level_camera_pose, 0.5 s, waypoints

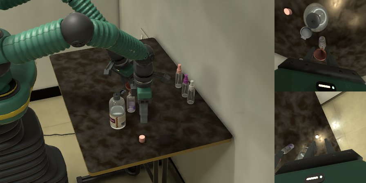R 12 985 1243, 0 100 0, 8 0 -100, 37. L -37 1007 1455, 24 95 21, -66 0 75, 44. Base. Camera 1127, -1 58 82, 100 1 0
R503746561500600500508500400037 L491752614524595521434500575044 B500500500

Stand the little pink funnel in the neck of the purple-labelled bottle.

L491752613525597506434513574043
